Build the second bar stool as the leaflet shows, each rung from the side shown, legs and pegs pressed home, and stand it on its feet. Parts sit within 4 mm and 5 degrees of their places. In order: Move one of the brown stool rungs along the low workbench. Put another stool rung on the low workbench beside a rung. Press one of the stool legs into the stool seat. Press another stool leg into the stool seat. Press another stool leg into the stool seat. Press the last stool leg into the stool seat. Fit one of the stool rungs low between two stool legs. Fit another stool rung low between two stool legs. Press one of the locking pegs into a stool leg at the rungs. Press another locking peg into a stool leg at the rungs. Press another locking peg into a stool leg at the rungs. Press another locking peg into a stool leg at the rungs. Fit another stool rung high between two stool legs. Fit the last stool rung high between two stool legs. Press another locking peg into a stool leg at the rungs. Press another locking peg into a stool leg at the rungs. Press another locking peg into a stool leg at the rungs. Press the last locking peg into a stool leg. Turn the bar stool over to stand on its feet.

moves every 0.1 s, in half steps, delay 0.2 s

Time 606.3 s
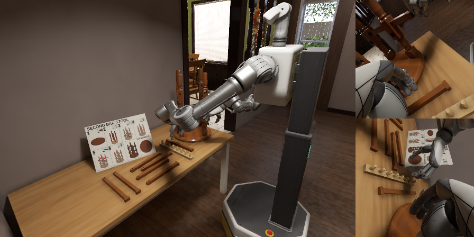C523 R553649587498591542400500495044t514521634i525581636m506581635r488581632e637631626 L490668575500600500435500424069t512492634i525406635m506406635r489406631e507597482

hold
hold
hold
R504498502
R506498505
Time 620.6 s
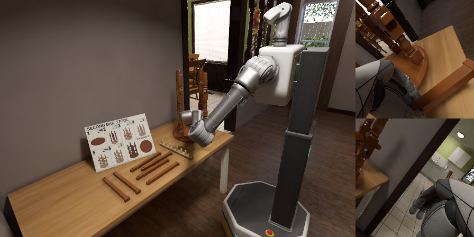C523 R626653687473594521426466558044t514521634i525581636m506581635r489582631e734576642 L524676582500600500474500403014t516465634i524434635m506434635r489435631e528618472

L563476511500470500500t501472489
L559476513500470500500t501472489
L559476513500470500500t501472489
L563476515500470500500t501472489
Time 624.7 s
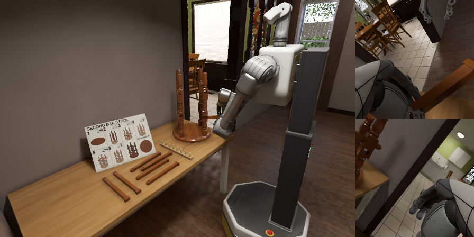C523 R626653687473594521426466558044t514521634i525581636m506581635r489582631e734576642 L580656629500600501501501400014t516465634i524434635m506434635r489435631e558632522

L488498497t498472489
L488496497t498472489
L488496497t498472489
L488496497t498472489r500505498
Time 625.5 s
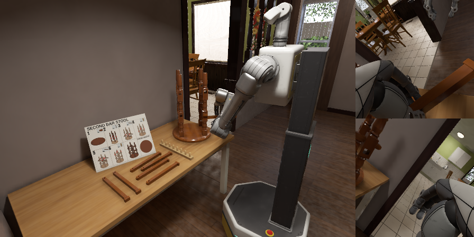C523 R626654687473594521426466558044t514521634i525581636m506581635r489582631e734576642 L574656629500600501501501400014t516465634i524434635m506434635r489435631e555631521

L488498497t498472489e486494501
L488498497t498472489r500505498e481492501
L488498497t497473489e481492501
L488500497t497473489e483492500
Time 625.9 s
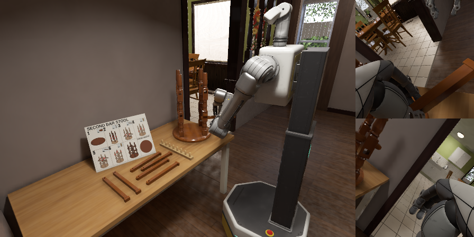C523 R626654687473594521426466558044t514521634i525581636m506581635r489582631e734576642 L572656629500600502501502400014t516465634i524434635m506434635r489435631e552630521

L489498496t497472489e483492500
L489498496t497472489r500504499e483492500
L489498496t497472489i499518493e484492502
L488500497t497472489e484492502
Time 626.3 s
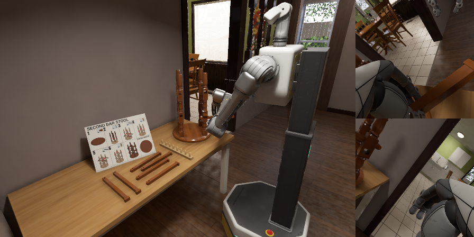C523 R626654687473594521426466558044t514521634i525581636m506581635r489582631e734576642 L569656629500600501501501400014t516465634i524434635m506434635r489435631e548629520

L489500498t497472489r500505498
L488500497t497472489i497517493
L488498497t497472489
L488498497t497472489
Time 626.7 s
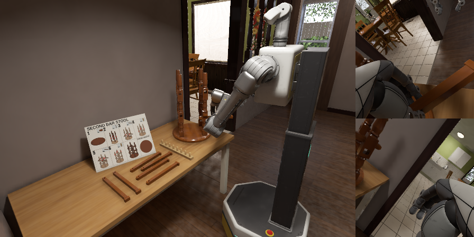C523 R626653687473594521426466558044t514521634i525581636m506581635r489582631e734576642 L567656629500600501501501400014t516465634i526435635m506434635r489435631e546628520

L490500497t497472489
L495500496t497472489r500504499
Lt497472489
Lt497472489
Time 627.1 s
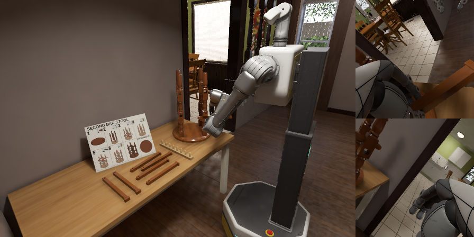C523 R626653687473594521426466558044t514521634i525581636m506581635r489582631e734576642 L565656628500600501501501400014t516465634i525435635m506434635r489435631e545627519

Lt497472489r500505498
Lt498483494i498511496m500504498r500503499
Lt499497500i500502500m500501500r500501500
Lt500501500i500499500m500499500r500499500
hold
Lt500500499i500499500m500499500r500499500
Li500499500m500499500r500499500
Lt499503500i500496500m500496500r500495500
Lt499508500i499492499m500492500r500491500
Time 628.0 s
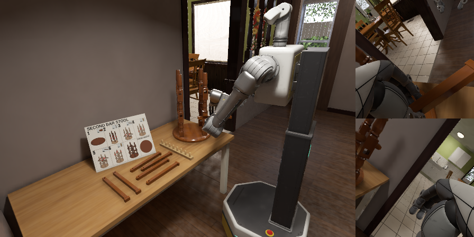C523 R626653687473594521426466558044t514521634i525581636m506581635r489582631e734576642 L565656628500600501501501400019t516467634i526432636m506432635r489433632e545627519

Lt498510500i499490500m500489500r500490500
Lt498510500i500490500m500489500r500489500
Lt499506500i500494500m500494500r500493500
hold
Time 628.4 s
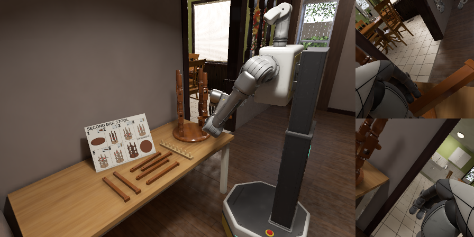C523 R626653687473594521426466558044t514521634i525581636m506581635r489582631e734576642 L565656628500600501501501400041t514478634i525421636m507420635r489421632e545627519

hold
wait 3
L506498498
L519500499
L539500499498500501500
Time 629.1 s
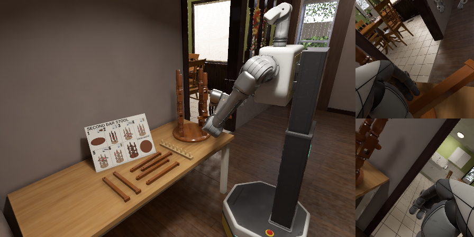C523 R626653687473594521426466558044t514521634i525581636m506581635r489582631e734576642 L566656628500600502501502400044t514480634i525419635m507419635r489418632e545627519

L557502500500498503500
L574500503500496503500
L587500503500496503500
L596498502498498504500
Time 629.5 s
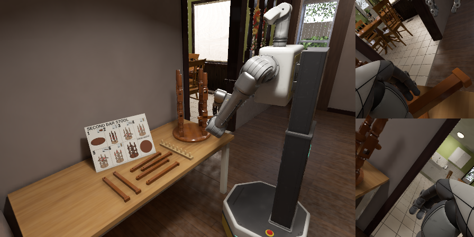C523 R626654687473594521426466558044t514521634i525581636m506581635r489582631e734576642 L576657629499600501502501400044t514480634i525419635m507419635r489418632e552630522

L597502500499498506500
L594504500e531496532
L592504500500496503500e496478545
L578502492e477470547
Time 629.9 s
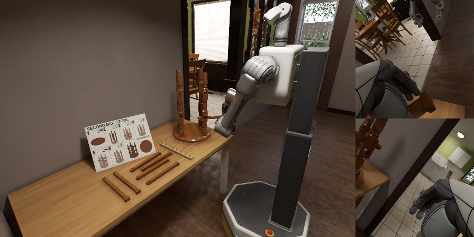C523 R626653687473594521426466558044t514521634i525581636m506581635r489582631e734576642 L598658629496600500504500400044t514480634i525419635m507419635r489418632e563632527

L555506477e476478528
L533508463500500500500e472486509
L515508459e470490497
L506504468e481496494
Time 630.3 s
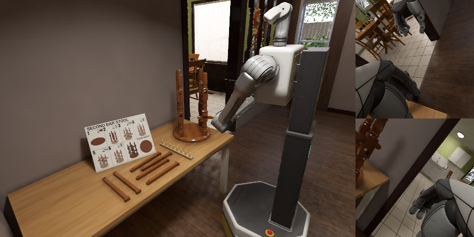C523 R626654687473594521426466558044t514521634i525581636m506581635r489582631e734576642 L608659626494600500506500400044t514480634i525419635m507419635r489418632e557627533

L500502483
hold
hold
hold
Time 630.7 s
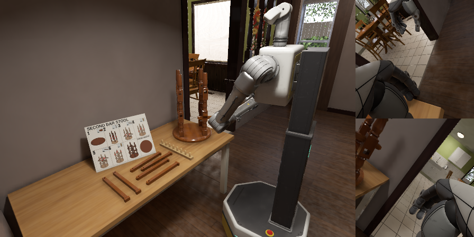C523 R626653687473594521426466558044t514521634i525581636m506581635r489582631e734576642 L609660622495600500506500400044t514480634i525419635m507419635r489418632e555627531

L498500501
L496502505
L496504508
L494502505500500503500
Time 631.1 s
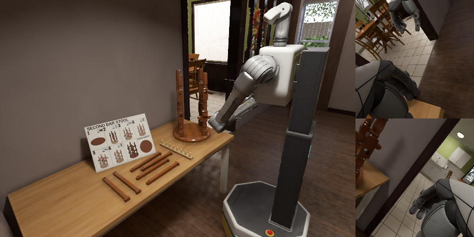C523 R626653687473594521426466558044t514521634i525581636m506581635r489582631e734576642 L609660622495600500506500400044t514480634i525419635m507419635r489418632e555627532

L493498500
L490496497500500503500
L488496497501500504500
L488496497501500504500
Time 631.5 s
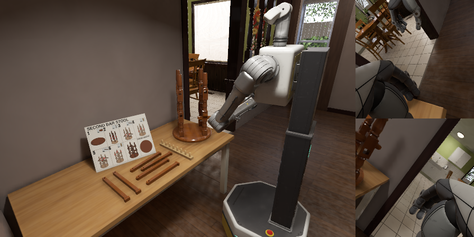C523 R626654687473594521426466558044t514521634i525581636m506581635r489582631e734576642 L607661623493600499506500400044t514480634i525419635m507419635r489418632e554626532

L489496496499500506500
L490496497499500506500
L490496497500500507500
L489496498500500507500r500500499
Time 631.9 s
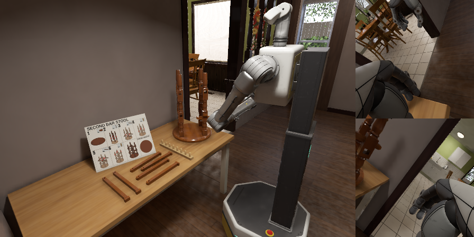C523 R626653687473594521426466558044t514521634i525581636m506581635r489582631e734576642 L604660623490599499506500400044t514480634i525419635m507419635r489418632e553625533

L488496497500500507500
L489498496499500506500
L490500497499500506500
L489500498499500506500r500500501
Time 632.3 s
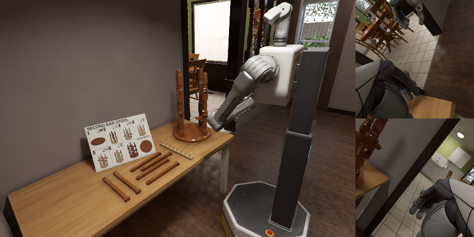C523 R626654687473594521426466558044t514521634i525581636m506581635r489582631e734576642 L602660623485599499506500400044t514480634i525419635m507419635r489418631e552625533

L488500497500500507500
L488500497500498507500
L488500497499498506500r499501500
L486500498499500506500
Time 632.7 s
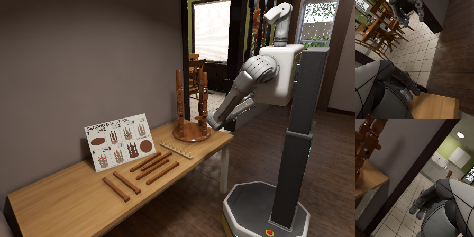C523 R626654687473594521426466558044t514521634i525581636m506581635r489582631e734576642 L600660623480598499505500400044t514480634i525419635m507419635r490418631e551624534

L486500498499500506500
L489498498500498507500r499500500
L489498498
L490498497501500504500
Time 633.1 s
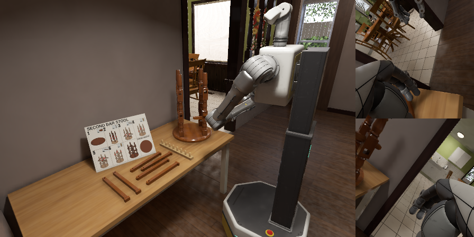C523 R626654687473594521426466558044t514521634i525581636m506581635r489582631e734576642 L597660623476597498506500400044t514480634i525419635m507419635r489419631e550624534

L489500498499500506500
L490498497500500507500
L490498497500500507500
L488498497500500507500
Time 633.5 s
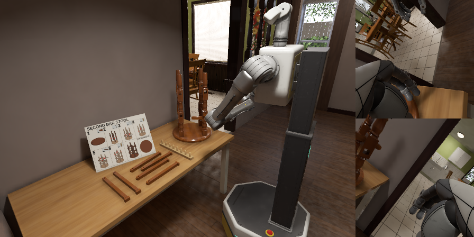C523 R626653687473594521426466558044t514521634i525581636m506581635r489582631e734576642 L594660623472596498506500400044t514480634i525419635m507419635r488419631e550623534

L488498497499500506500
L488498497499500506500
L489498498499500506500
L489498498500500507500e490490507
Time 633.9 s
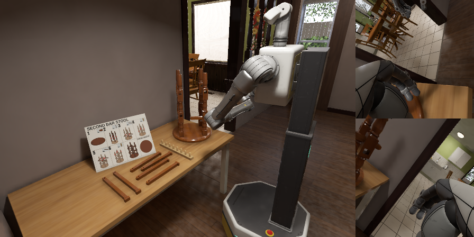C523 R626653687473594521426466558044t514521634i525581636m506581635r489582631e734576642 L592660623468595498506500400044t514480634i525419635m507419635r488419631e549622535

L490498497500500507500
L489498496499500506500
L489500496499500506500
L488498497499500506500
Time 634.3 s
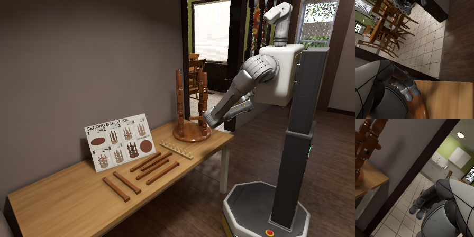C523 R626654687473594521426466558044t514521634i525581636m506581635r489582631e734576642 L589660623463593497506500400044t514480634i525419635m507419635r488419631e547621535

L489498498500500507500
L490498497
L490498497501500504500
L490496497499500506500
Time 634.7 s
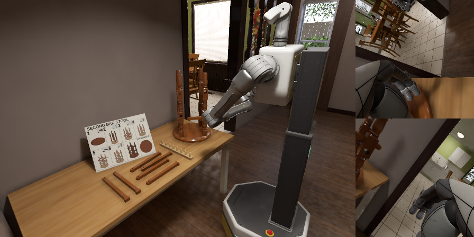C523 R626654687473594521426466558044t514521634i525581636m506581635r489582631e734576642 L587660622460592497506500400044t514480634i525419635m507419635r488419631e546620536

L495492496
L502488496
L503486498
L502486499
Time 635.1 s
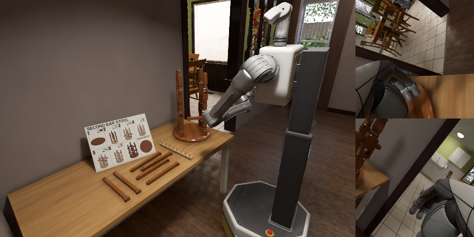C523 R626654687473594521426466558044t514521634i525581636m506581635r489582631e734576642 L586658622458591497506499400044t514480634i525419635m507419635r488419631e546620536

L499488498
L500490497
hold
L502496499
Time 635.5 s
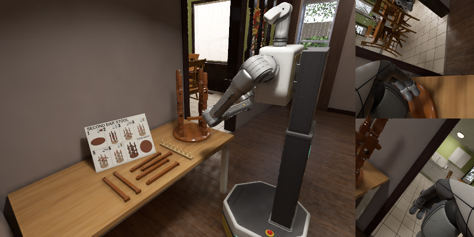C523 R626654687473594521426466558044t514521634i525581636m506581635r489582631e734576642 L586657622458591497506499400044t514480634i525419635m507419635r488419631e546620537

hold
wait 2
L498500497
L498502497
L495502496
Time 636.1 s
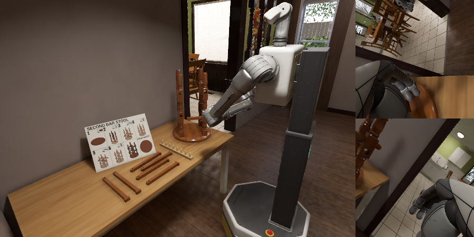C523 R626654687473594521426466558044t514521634i525581636m506581635r489582631e734576642 L586656622458591497506499400044t514480634i525419635m507419635r488419631e546619537

L490500497
L488498497
L488496497
L488496497
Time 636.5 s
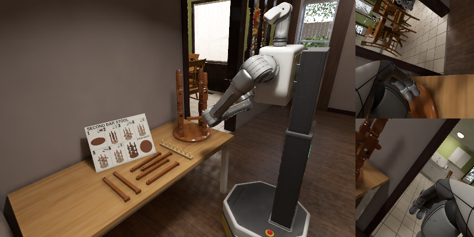C523 R626653687473594521426466558044t514521634i525581636m506581635r489582631e734576642 L584657622458590497506499400044t514480634i525419635m507419635r488419631e545619536

L489498498
L489498498
L488498497
L488498497r501500500
